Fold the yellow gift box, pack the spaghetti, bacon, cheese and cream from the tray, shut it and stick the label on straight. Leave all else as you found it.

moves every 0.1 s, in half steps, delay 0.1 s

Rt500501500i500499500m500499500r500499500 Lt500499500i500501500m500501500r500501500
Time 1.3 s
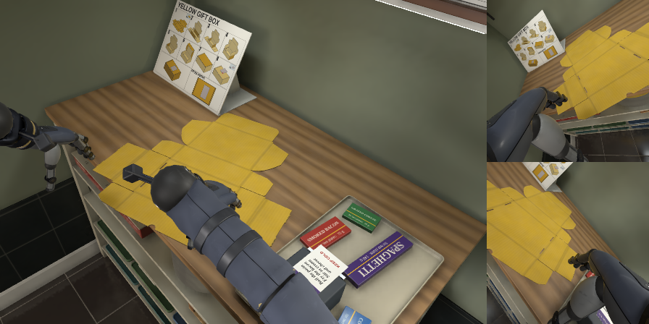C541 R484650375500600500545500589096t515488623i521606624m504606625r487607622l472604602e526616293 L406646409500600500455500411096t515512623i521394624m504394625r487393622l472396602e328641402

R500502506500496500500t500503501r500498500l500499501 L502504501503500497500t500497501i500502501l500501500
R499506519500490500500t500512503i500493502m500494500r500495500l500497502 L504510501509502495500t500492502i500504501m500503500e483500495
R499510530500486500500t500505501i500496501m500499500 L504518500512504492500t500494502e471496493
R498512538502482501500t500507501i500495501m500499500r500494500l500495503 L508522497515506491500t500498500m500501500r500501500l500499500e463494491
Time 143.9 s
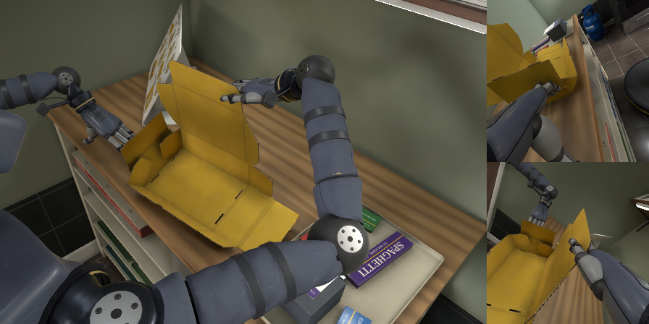C541 R507625430485598515432479570029t553605574i531644594m505653602r482644598l460623585e538620340 L410674456502600499412503547096t516537606i521371607m504370608r488369604l469375583e323626429

R485484479499518497500t502500500i497500501
R464490466499520497500t503499500i497498504e514488460
R448492453498520499500i497498504e515486452
R434492439498520499500i499499502
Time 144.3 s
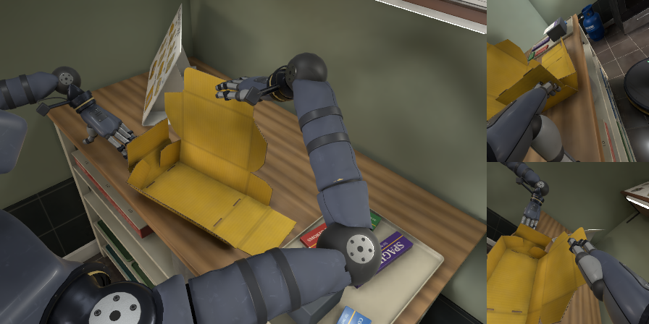C541 R503622425489598515442481579029t555604574i528644596m505653602r482644598l460623585e540617334 L410674456502600499412503547096t516537606i521371607m504370608r488369604l469375583e323627429

R424494431496520499500
R423496430496520499500i500501499
R423496434496520499500
R430496444496516499500
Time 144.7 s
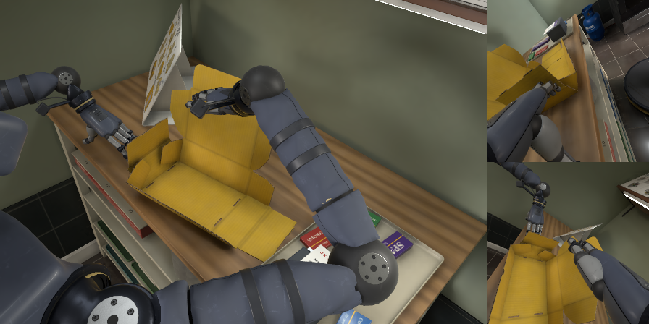C541 R487621410493599515455483588030t555604574i527643597m505653602r482644598l460623585e543614324 L410673456502600499412503547096t516537606i521371607m504370609r488369604l469375583e323627429

R441496455498514499500
R462498472497508501500
R485498490
hold
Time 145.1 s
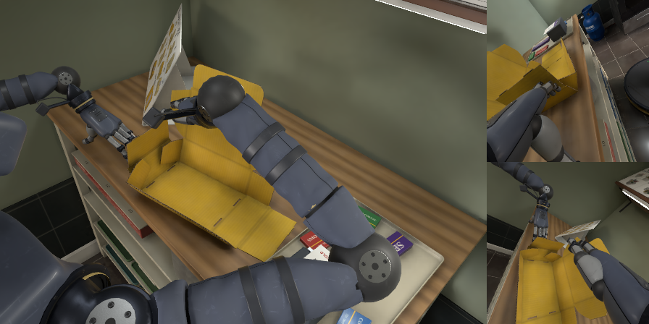C541 R476620402494599514463485591030t555604574i527644597m505653602r482644598l460623585e542610324 L410673456502600499412503547096t516537606i521371607m504370609r488369604l469375583e323627429

R502500501500500500500
hold
hold
Rt506497502i499497503m500499501
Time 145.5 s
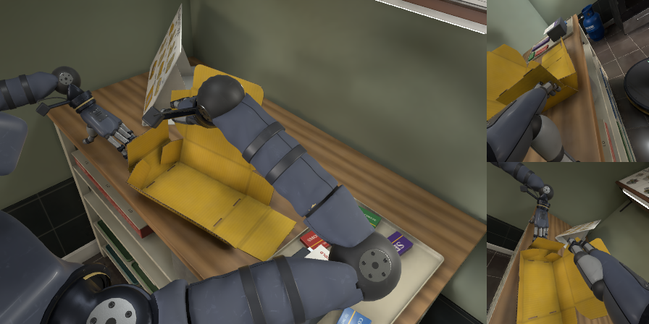C541 R476620402494599514463485591030t555604574i527644597m505653602r482644598l460623585e542610324 L410673456502600499412503547096t516537606i521371607m504370609r488369604l469375583e323627429

Rt521476515i498488512m499492507r500497503l500499501
Rt519447533i496477520m499476517r502489511l502497505
Rt492420545i495470522m499466518r504477519l506493509
Rt447410535m500467513r504469519l510486514
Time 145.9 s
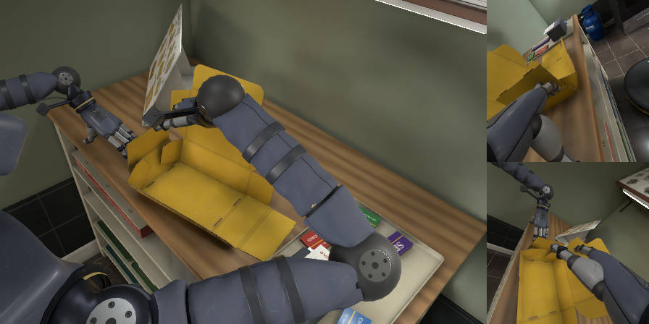C541 R476620402494599514463485591048t577569597i524627612m504637615r484637605l461621588e542610324 L410674456502600499412503547096t516537606i521371607m504370609r488369604l469375583e323627429

Rt443435518i498484508m500477507l509485513
Rt464465502m500488503r501485505l506490508
Rt489485497r501494502l502495503
Rt493494498
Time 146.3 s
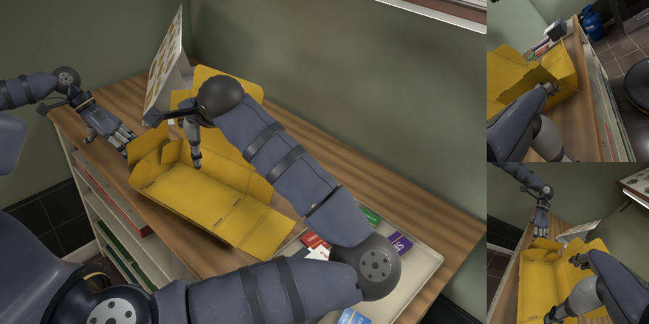C541 R476620402494599514462485591096t521492624i521607624m504608625r487608621l471605601e542610324 L410674456502600499412503547096t516537606i521371607m504370609r488369604l469375583e323627429

R497512501498504499500
R492530503498510499500
R489550506496516500500e500502504
R484562507496520500500
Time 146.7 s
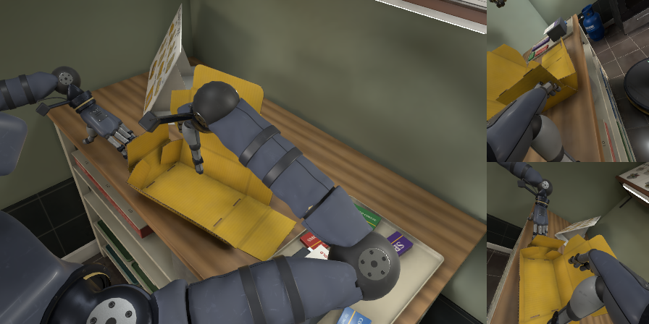C541 R475624402495599513467486593096t515488623i521606624m504607625r488607622l472604602e542610324 L410673456502600499412503547096t516537606i521371607m504370609r488369604l469375583e323627429

R482570508494522498500
R482578512494524498500
R481584514494524500500
R480586511492524499500
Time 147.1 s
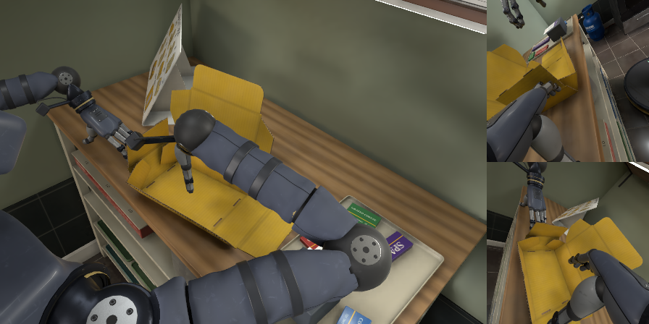C541 R472640405498600509484490598096t515488623i521606624m504607625r488607622l472604602e541612329 L410674456502600499412503547096t516537606i521371607m504370609r488369604l469375583e323627429

R479584509493524497500
R480582507494522498500
R483576506494518500500e484526539
R487566506494514500500e487524532
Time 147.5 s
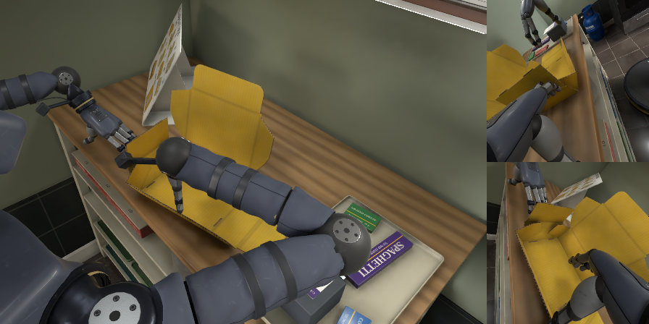C541 R467659406500600504501496600096t515488623i521606624m504607625r488607622l472604602e538619339 L410674456502600499412503547096t516537606i521371607m504370609r488369604l469375583e323627429

R491558507494510500500e488524525
R491554507494508500500
R492548510496508500500
R493546512496506500500
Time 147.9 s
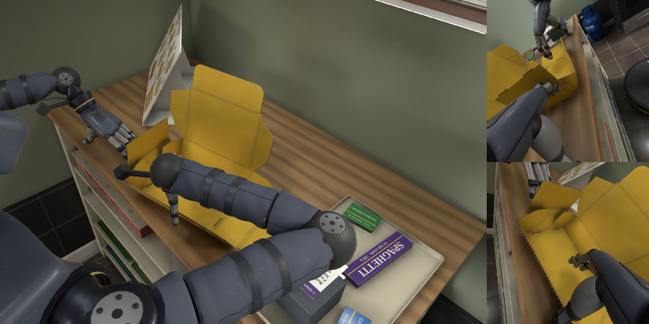C541 R465672408500600499508501600096t515488623i521606624m504607625r488607622l472604602e536624345 L410674456502600499412503547096t516537606i521371607m504370609r488369604l469375583e323627429

R494546510496504500500
R496542509496504500500
R500536506496504500500
R500532504
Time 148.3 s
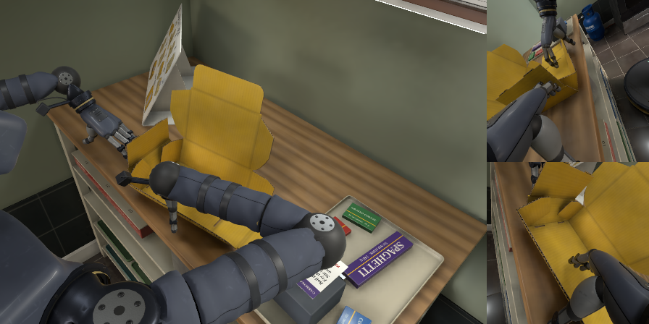C541 R464681410499600495512505599096t515488623i521606624m504607625r488607622l472604602e533630349 L410673456502600499412503547096t516537606i521371607m504370609r488369604l469375583e323627429

R500526504
R500522504
R501518503e500502500 L499498504
R502512501i500498501m500498500r500498500l500499501 L496496511501498498500
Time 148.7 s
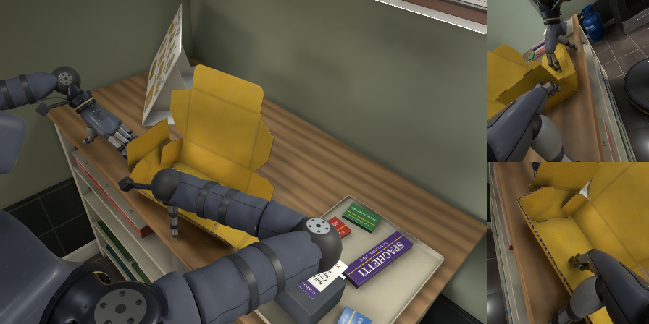C541 R464687411499600494513506599096t515488623i521606624m504607625r488607622l472604602e532633349 L410673456502600499412503547096t516537606i521371607m504370609r488369604l469375583e323627429

R503508503498500499500t500503501r500494500l501496503 L493492517499500497500
R503508508496500500500t500518504i500491503m500495501 L493490519499500497500
R504508512t500533505i500484504m500491502 L496488520499500497500
R504508512493502501500t501540502i499481504m500490502 L498486521
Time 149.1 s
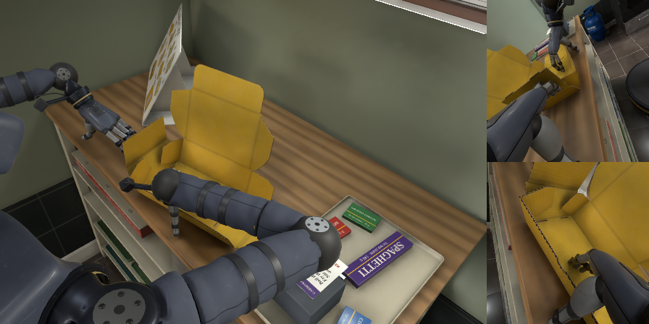C541 R464687412500600495513505599089t515497626i521600626m504602625r488601622l472601604e532633350 L408672459504600498412504547096t516537606i521371607m504370609r488369604l469375583e323626429

R504508510t501530499i499486502 L503486519
R503508510493500501500t501521497i500487500m500491500r500495500l500497502 L506486513
R503510508491500501500t502522490i500470493m500471497r500489500l500491504 L509484510500498500500
R503512508491500501500t501513491i500475494m500477497r500484500l500486504 L513482512
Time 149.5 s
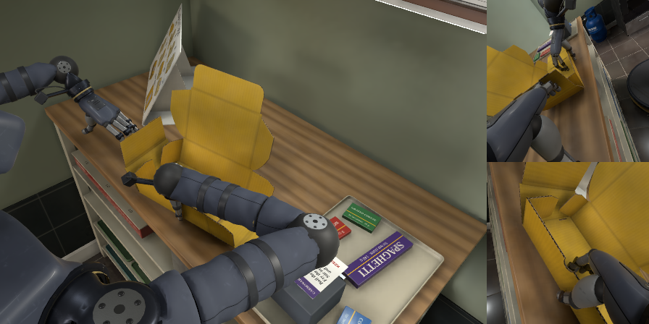C541 R465687415499600494513507599040t516533626i520585628m504591626r488598622l473598606e531632351 L409668463505600498412505547096t516537606i521371607m504370609r488369604l469375583e325626430

R503512508491500501500t500507494i500482495m500486498l500490503 L513482512500496500500
R503504514t499492501i500502500m500497500r500487500l500489501 L514484508
R501502513496500500500t498477504i501515502m500508502r500494500l500496500 L510486506500498500500
R502502512495500502500t498476503i501516502m500510502r500496500l499499498 L509488506500498500500
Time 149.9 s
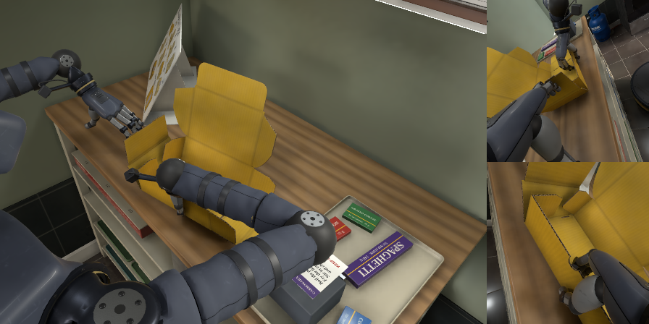C541 R465688417499599490513510599017t517535621i520564623m504570623r488581622l473581611e530632352 L411665465505600498411505545096t516537606i521371607m504370609r488369604l469375583e327625431

R501502507496500500500t498480502i501518502m499512502l499502499 L506492502500498500500
Rt499492501i500515502m499510502 L504498501
R501506503i500513501 L501500503
Rt500501500i500512501m500506501
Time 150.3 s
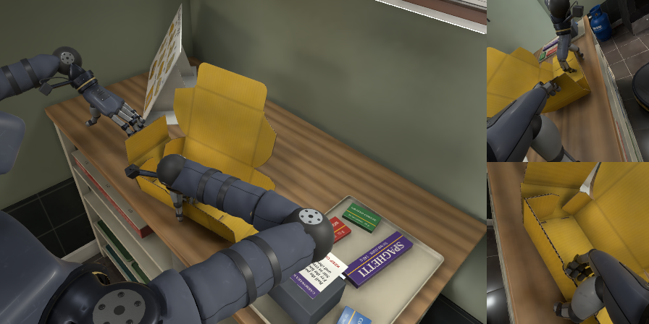C541 R465687418499599488513512598050t515513625i521576625m504579625r488580622l472582610e530632353 L412663465505600498410505544096t516537606i521371607m504370609r488369604l469375583e329624432

Ri500511500
Rt500502500i500505501m500500501r500498500l501498500
R503512503496500500500t501506499i500499500m500499500
R503514503t501513499i500493500m500496500r500497500l500497500
R503518503493500501500t502522496i500489499m500495499r500496500l500496500 L506500500
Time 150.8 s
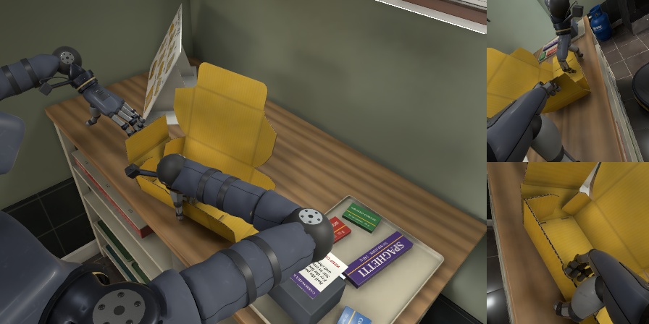C541 R465687419499599489513512599049t515515624i521578625m504580625r488578622l473581610e530632354 L412663465505600498410505544096t516537606i521371607m504370609r488369604l469375583e329624432

R504520501t502523495i500488498m500495499 L514500497
R503520499491500501500t501512497i500492499m500498499 L519498495
R503518499t500510498i500491499m500495500r500494500l500494500 L522496494e510492506
R501516503492500499500t500506499i500496500m500497501r500494500l500494500 L526494493e515488506
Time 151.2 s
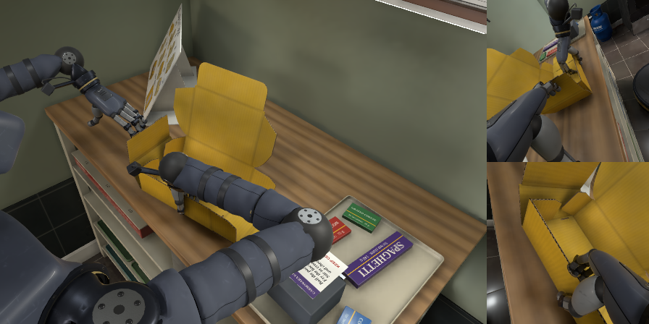C541 R465687420498599487513513598027t517530622i521569624m504574623r488575622l473577610e529632354 L414663464505600498410505544096t516537606i521371607m504370609r488369604l469375583e330624432

R503516503491500501500t499503500i500499501r500495500l500495500 L529496492500502500500
Rt499501500i500502501m500500501 L531498493
R503516499494500500500t499499500i500504501m500502501 L530498490i499499500
Rt499499500m500503502 L528498490
